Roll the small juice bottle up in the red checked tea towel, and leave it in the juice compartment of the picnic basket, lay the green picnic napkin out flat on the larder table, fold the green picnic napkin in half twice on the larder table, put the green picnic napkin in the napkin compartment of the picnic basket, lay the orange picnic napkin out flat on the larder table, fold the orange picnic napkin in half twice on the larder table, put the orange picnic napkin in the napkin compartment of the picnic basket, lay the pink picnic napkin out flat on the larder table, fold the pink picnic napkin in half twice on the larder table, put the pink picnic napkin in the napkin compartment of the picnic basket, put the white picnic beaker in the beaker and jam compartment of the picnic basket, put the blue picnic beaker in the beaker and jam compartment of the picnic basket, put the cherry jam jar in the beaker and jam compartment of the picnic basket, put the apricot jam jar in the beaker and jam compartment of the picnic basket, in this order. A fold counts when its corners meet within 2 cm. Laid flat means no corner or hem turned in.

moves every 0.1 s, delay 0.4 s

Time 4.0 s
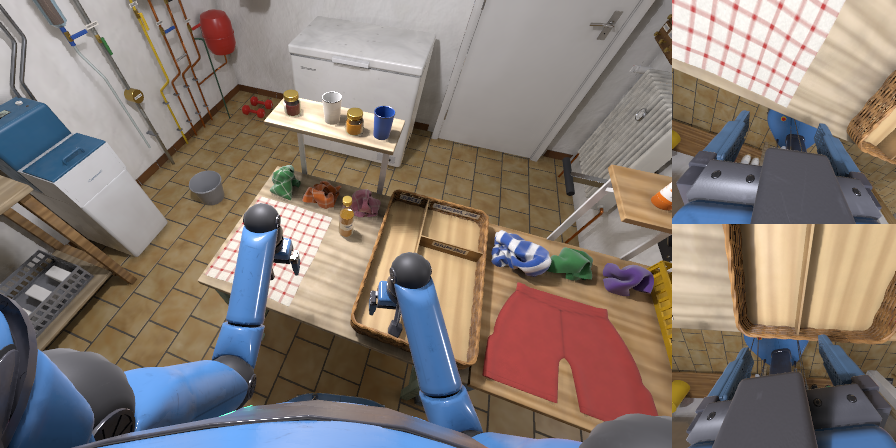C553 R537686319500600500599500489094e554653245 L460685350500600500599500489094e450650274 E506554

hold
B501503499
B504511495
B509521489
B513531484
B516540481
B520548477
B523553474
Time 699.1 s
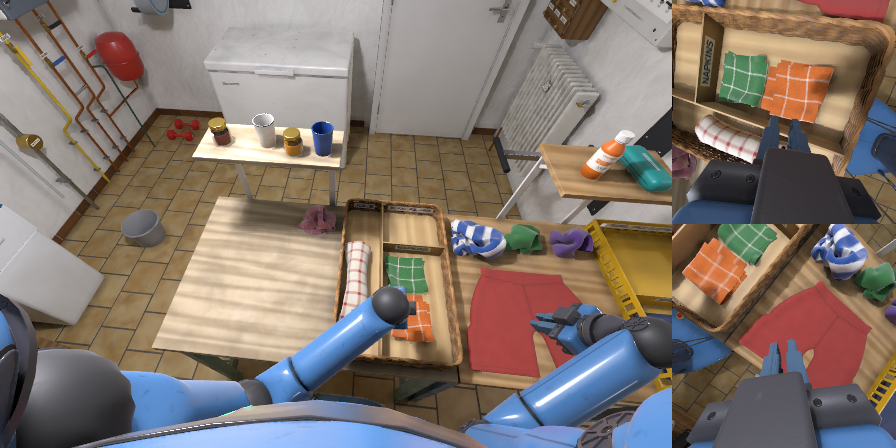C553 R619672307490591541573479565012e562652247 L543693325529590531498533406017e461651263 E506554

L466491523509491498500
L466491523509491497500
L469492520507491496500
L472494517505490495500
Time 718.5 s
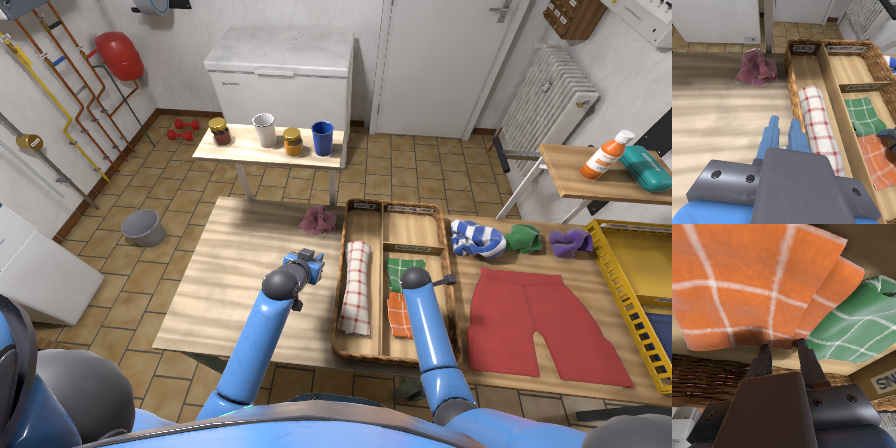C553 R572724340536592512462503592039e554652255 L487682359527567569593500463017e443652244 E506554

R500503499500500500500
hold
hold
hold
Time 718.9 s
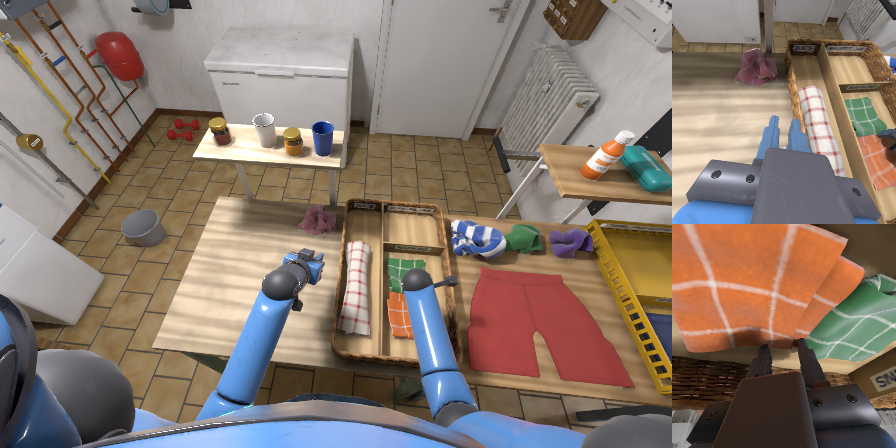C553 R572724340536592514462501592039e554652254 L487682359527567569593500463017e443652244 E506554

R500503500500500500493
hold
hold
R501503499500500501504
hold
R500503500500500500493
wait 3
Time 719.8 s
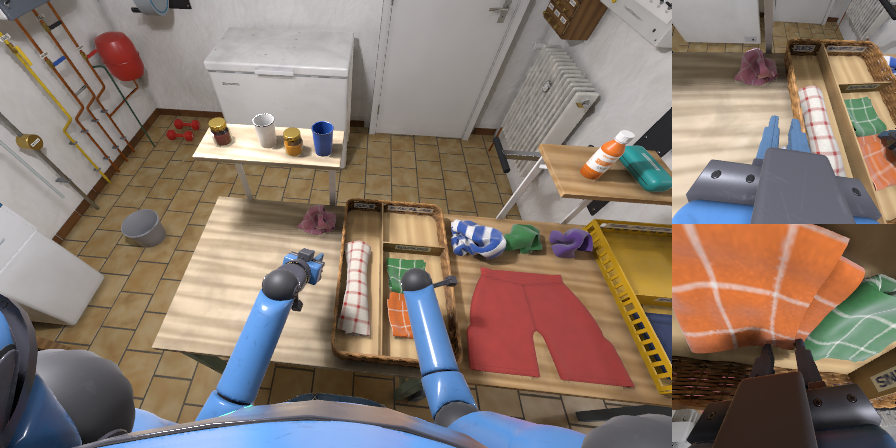C553 R572724340535593513462501592032e554652254 L487682359527567569593500463017e443652244 E506554

R500503500500500501497
hold
hold
hold
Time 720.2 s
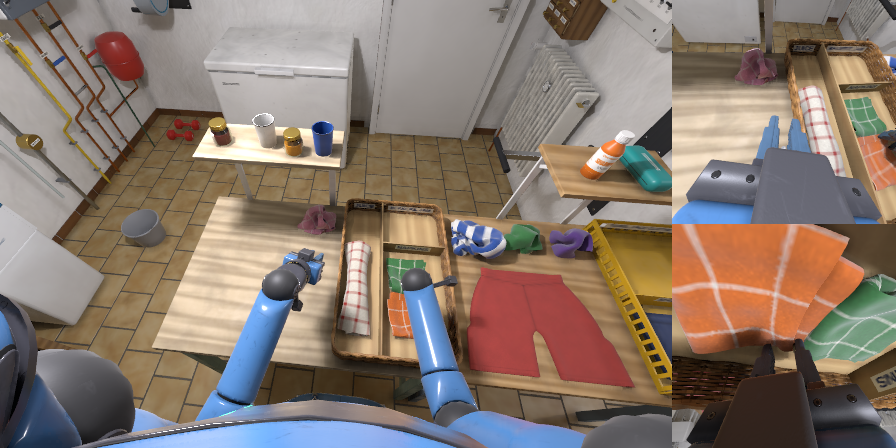C553 R572724340536592513462502592025e554652254 L487682359527567569593500463017e443652244 E506554

hold
hold
R500503500501500500504
hold
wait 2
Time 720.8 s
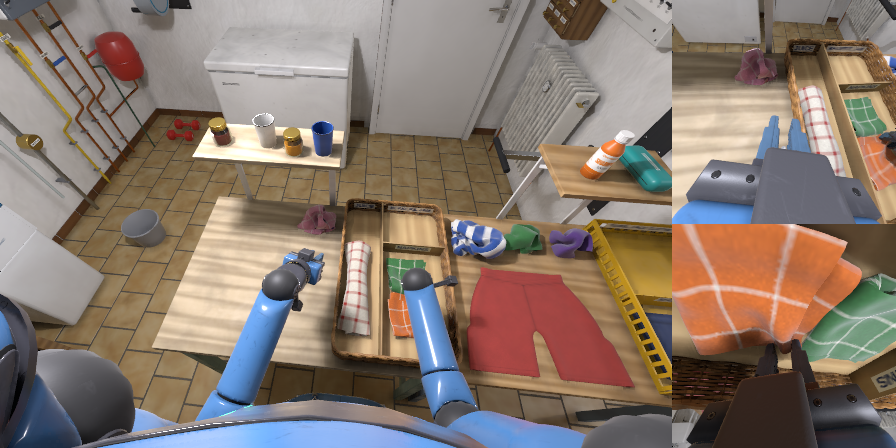C553 R572724340535593513462502592022e554652254 L487682359527567569593500463017e443652244 E506554

R500503500500500500504
R500503499500500500497
hold
hold
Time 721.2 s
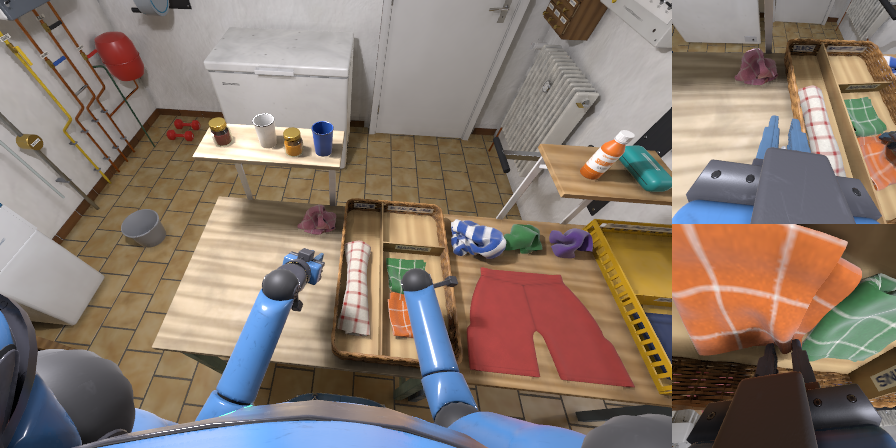C553 R572724340536592514462501592027e554652254 L487682359527567569593500463017e443652244 E506554

hold
hold
hold
R500503500499500500493
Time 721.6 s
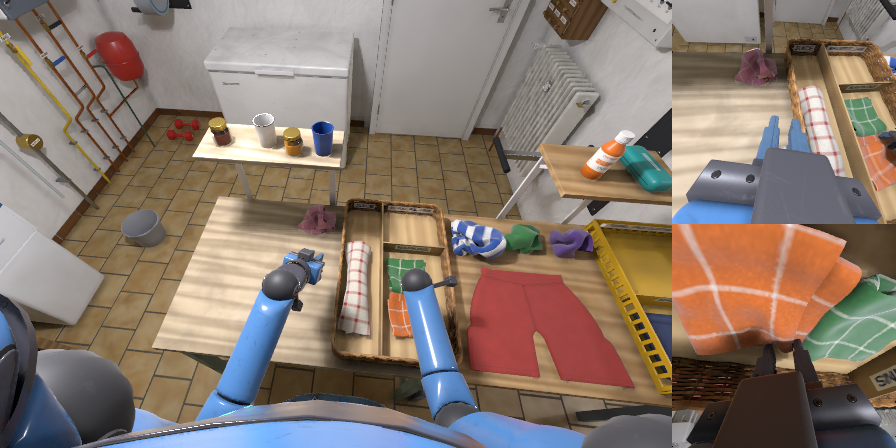C553 R572724340536592514462501592024e554652254 L487682359527567569593500463017e443652244 E506554

hold
R500503500499500500496
hold
hold
hold
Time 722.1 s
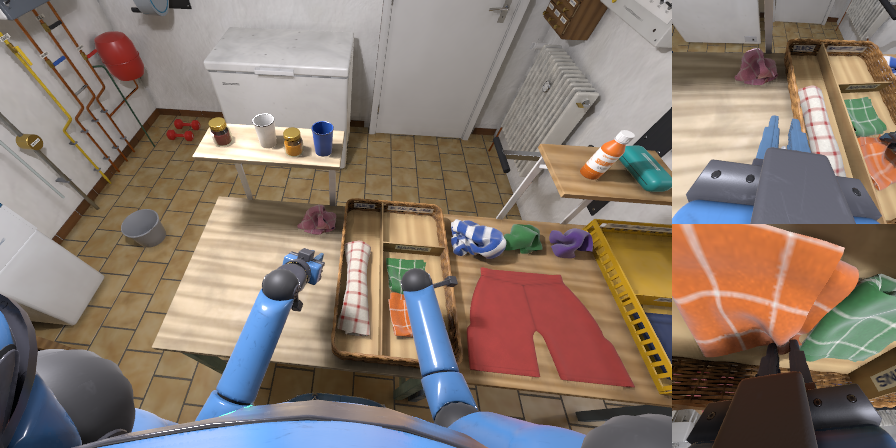C553 R572724340536592513462502592017e554652254 L487682359527567569593500463017e443652244 E506554

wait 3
R500502500
R500501500
R500499500
R500498500
R500497500
hold
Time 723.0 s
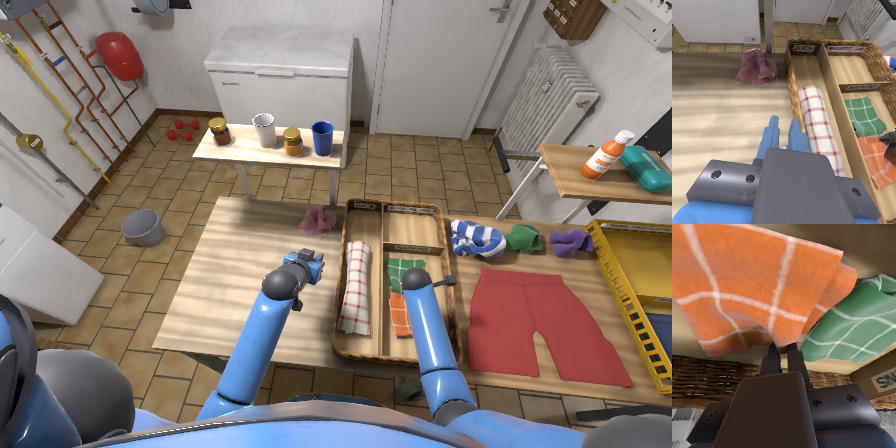C553 R572724340536592512462502592014e554652254 L487682359527567569593500463017e443652244 E506554

R500501500
R500501500
hold
hold
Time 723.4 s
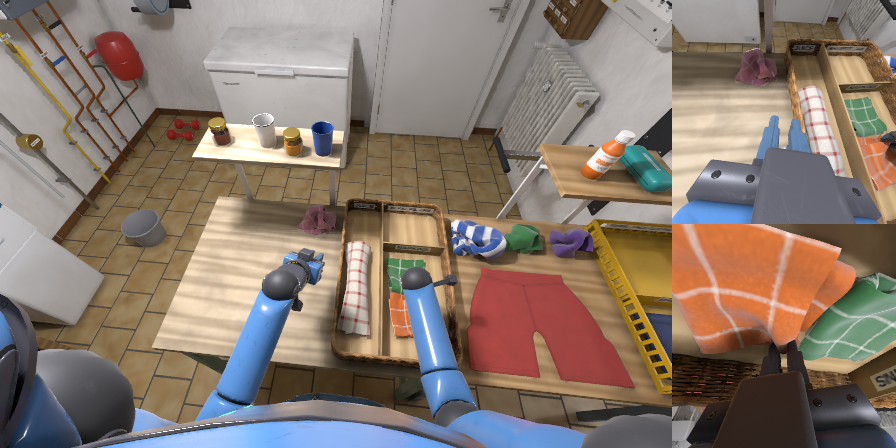C553 R572723339536592512462502592013e554652254 L487682359527567569593500463017e443652244 E506554

hold
R500500499500500500513
hold
hold
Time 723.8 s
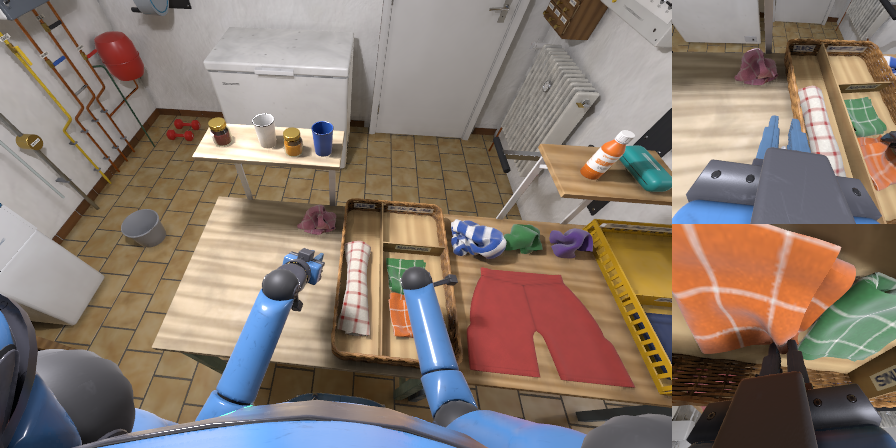C553 R572724340536592512462502592013e554652254 L487682359527567569593500463017e443652244 E506554

R500499500
hold
hold
hold
R499497499
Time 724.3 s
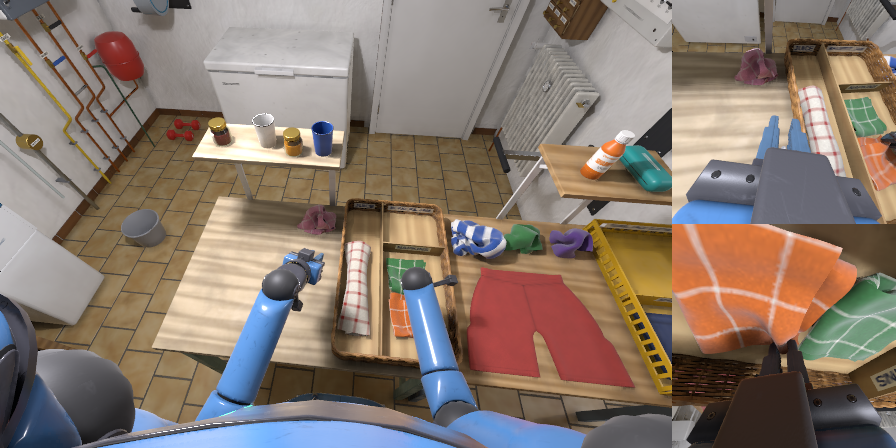C553 R572724339536592512462502592013e554652254 L487682359527567569593500463017e443652244 E506554

R499494498
R498492498
R498490497
R497490496
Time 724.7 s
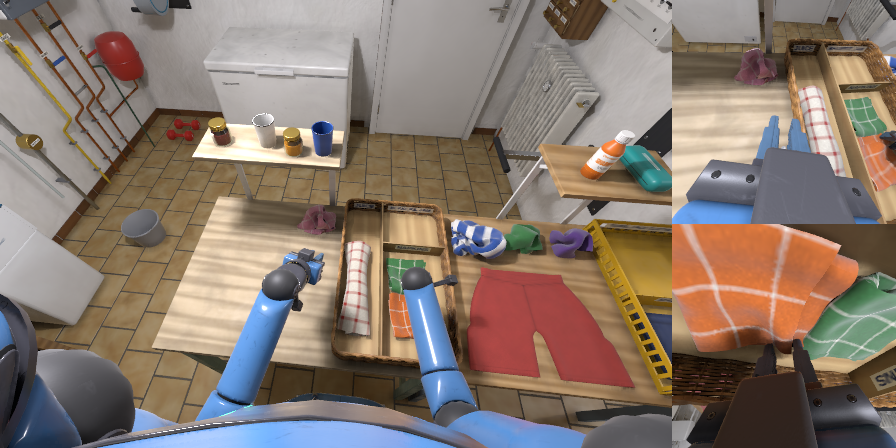C553 R572723339536592512462502592026e554652254 L487682359527567569593500463017e443652244 E506554

R495490496
R494491495
R495492496
R496494497
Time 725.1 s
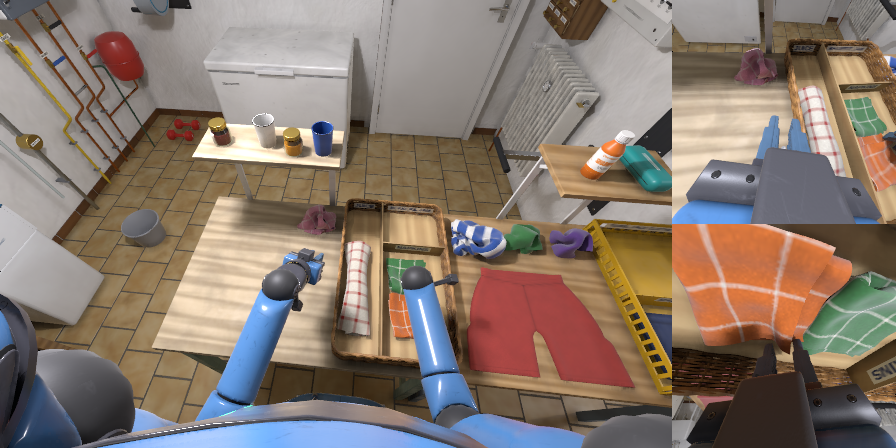C553 R571719338536592513462502592026e554652252 L487682359527567569593500463017e443652244 E506554

R497496498
R498498499
R499499499
hold
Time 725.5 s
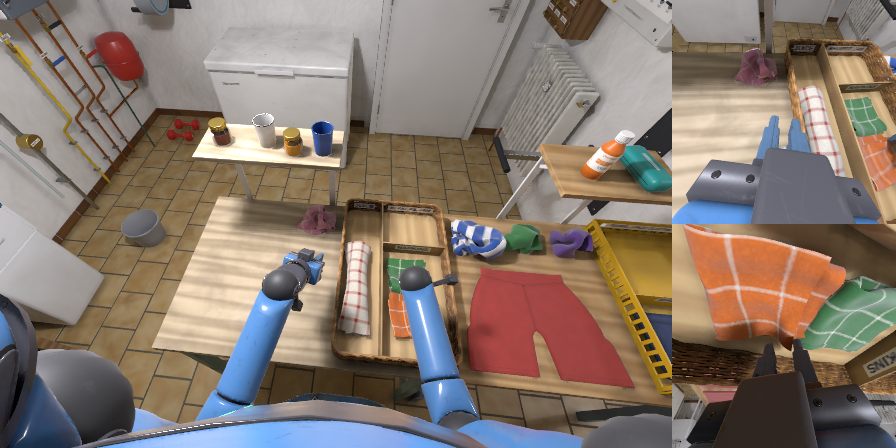C553 R569716337536592513462502592026e554652250 L487682359527567569593500463017e443652244 E506554

hold
R499500500500500500493
R498500501500501501500
R495500502500503503500
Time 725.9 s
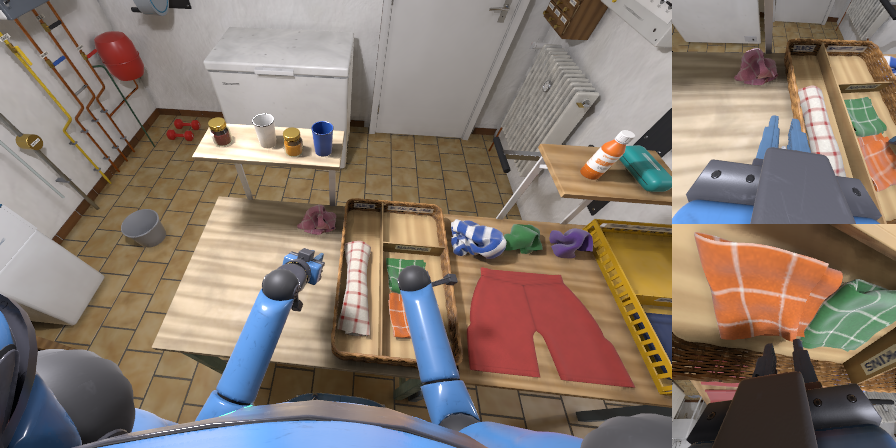C553 R568715336536592512462502592026e554652249 L487682359527567569593500463017e443652244 E506554

R491501504499506505493
R487502506499508507493
R483502507499509509494
R480503507499510510495
R478503508499511510497
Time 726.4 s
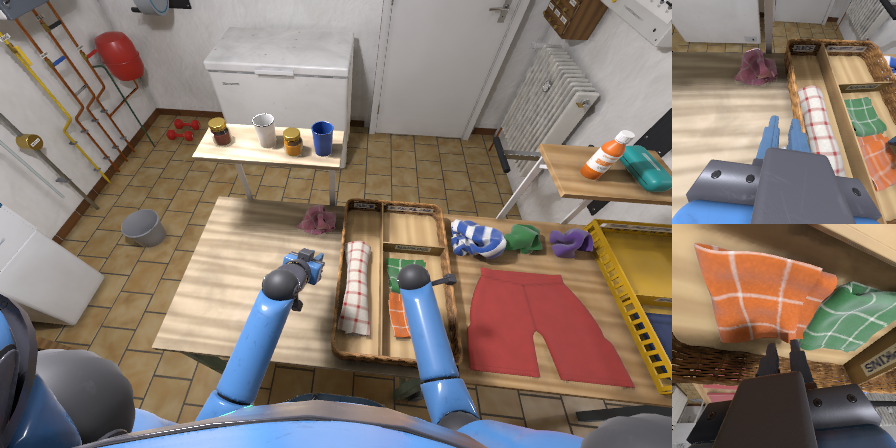C553 R566715336533594511465501594015e554652250 L487682359527567569593500463017e443652244 E506554

R478505506498512511497
R478505506498511511500
R480505506499510509500
R483506505499509508500
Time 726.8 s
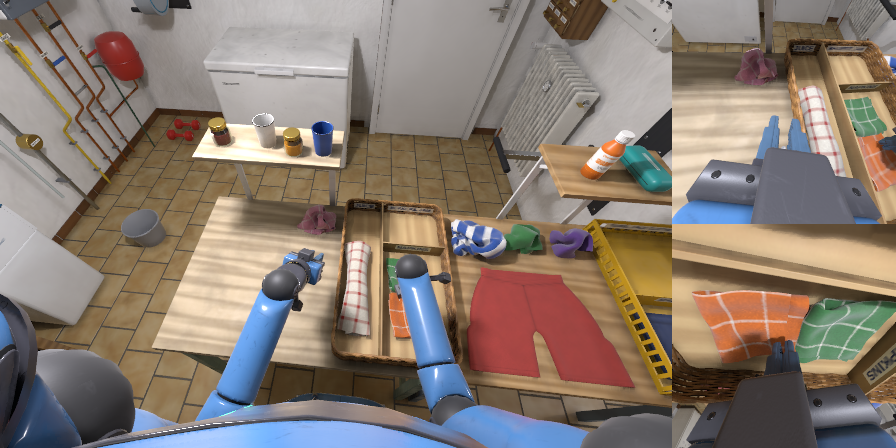C553 R557717340520598505481499598001e553651258 L487682359527567569593500463017e443652244 E506554

R485505505500507507500
R488503504500505505500
R493501502500503503500
R497500501500501502500
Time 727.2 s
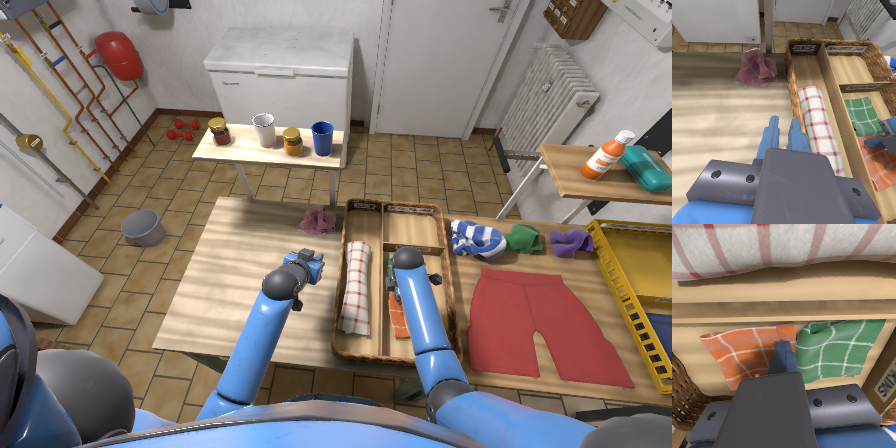C553 R549719342508600501496499600000e553650262 L487682359527567569593500463017e443652244 E506554

hold
hold
hold
R500500500
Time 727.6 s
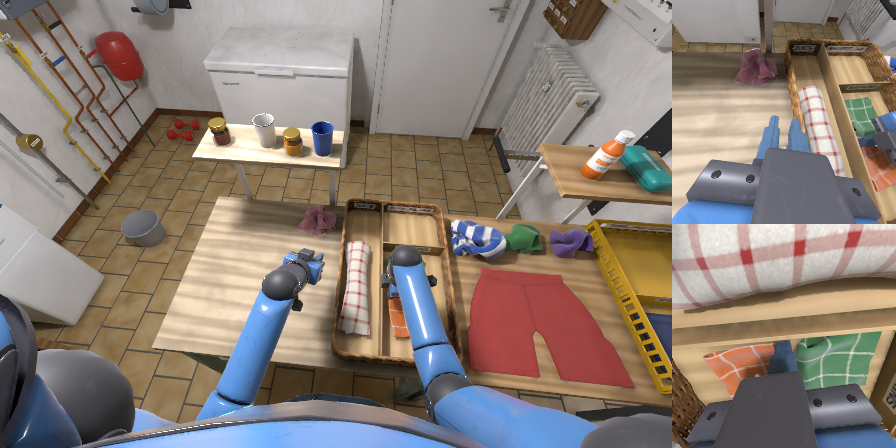C553 R545720344501600500503500600000e552650265 L487682359527567569593500463017e443652244 E506554

R500501501
R499502501
R499503500
R500505501
R500506501
R500506501
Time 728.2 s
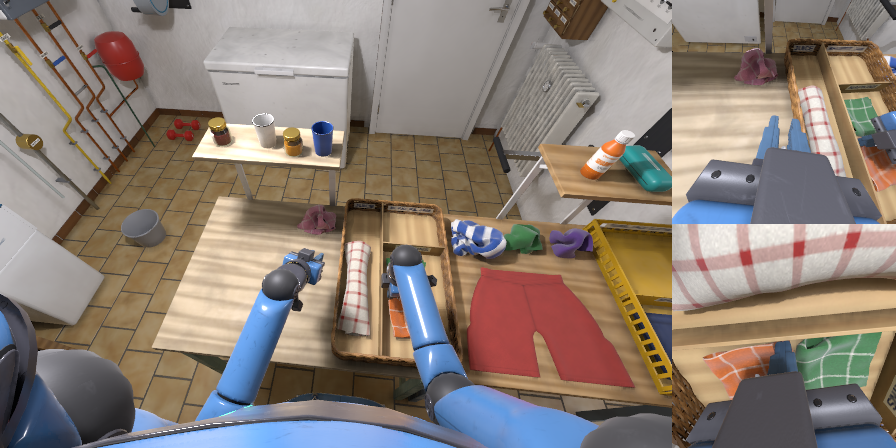C553 R545720344500600500503500600000e552650265 L487682359527567569593500463017e443652244 E506554

R500506501
R500505501
R500504500
R500502500
